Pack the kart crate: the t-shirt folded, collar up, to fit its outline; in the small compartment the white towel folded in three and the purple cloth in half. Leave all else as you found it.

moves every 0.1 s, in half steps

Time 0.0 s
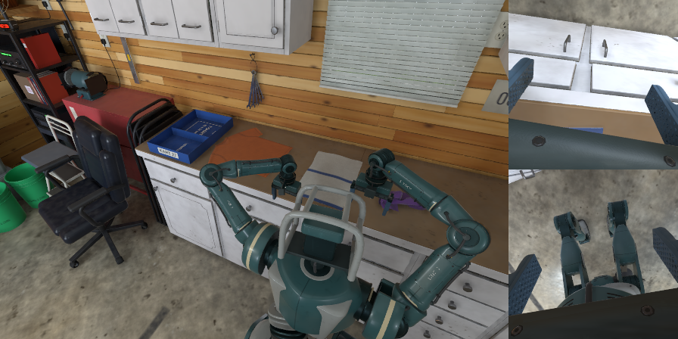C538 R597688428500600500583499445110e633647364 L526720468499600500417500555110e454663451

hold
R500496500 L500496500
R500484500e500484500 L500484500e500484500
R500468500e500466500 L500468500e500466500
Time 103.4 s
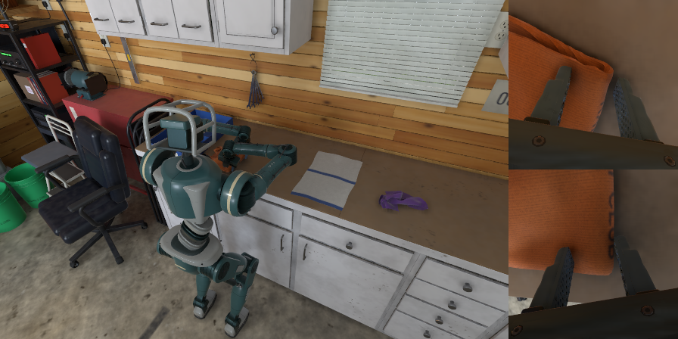C538 R454739557487590540589529464041e531683508 L471739586484592535587530462042e406675573

R500500500 L500502502
R500504502 L500504502
R500506502
R498506502 L500504502
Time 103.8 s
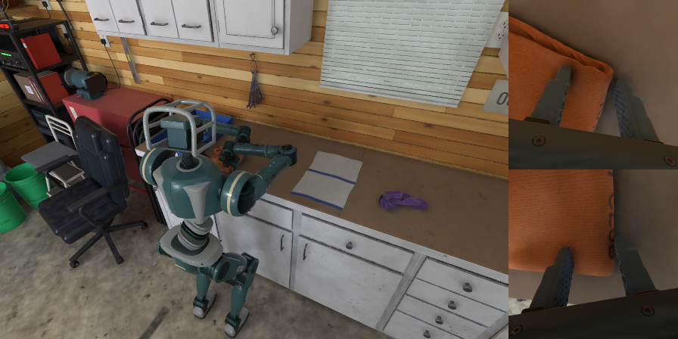C538 R454740558487590540589529464041e531683508 L471739586484592535587530462042e406675573

R498506502 L498504502
R498506502 L498504502
R498506502500500500493 L500504500500498500493
R498506502 L500502500
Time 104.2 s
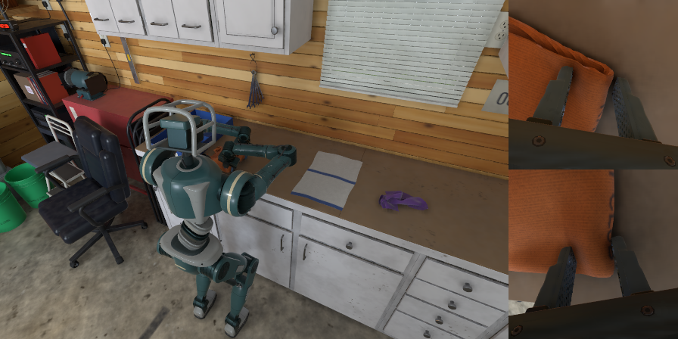C538 R454741558487591540589529464034e530684508 L471740586484592535588530462036e406676573

hold
L498502502500500500497
R498504504 L498506502
L500508502
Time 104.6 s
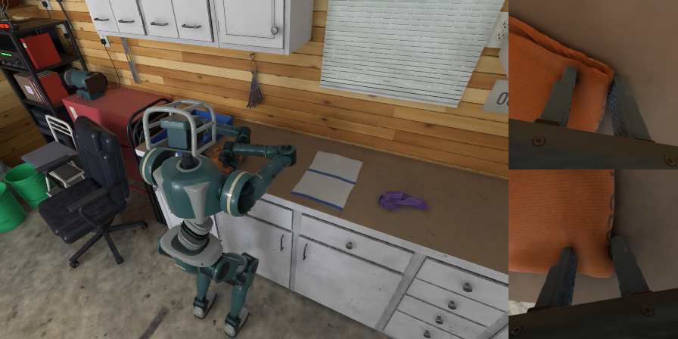C538 R454741558487591540589529464035e530684508 L471741586484592535588530462033e406676573

R498506504500500502494 L500506504500500500497
L498506504500500500497
R500504502
hold
L498506504500500500500
R500506502
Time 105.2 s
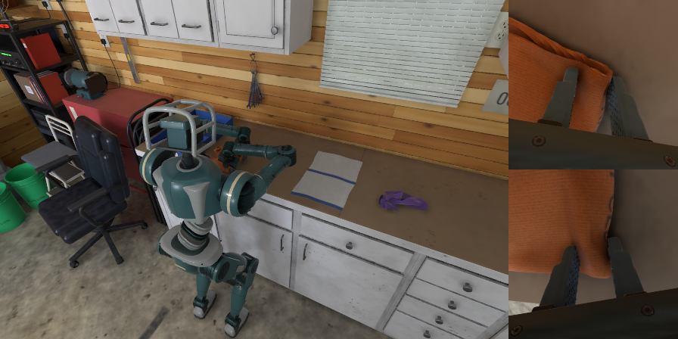C538 R454741558486591540588529464029e530684508 L471741587484592535588529462030e405676573

R500506504500500500495 L498508504500500500493
hold
hold
hold
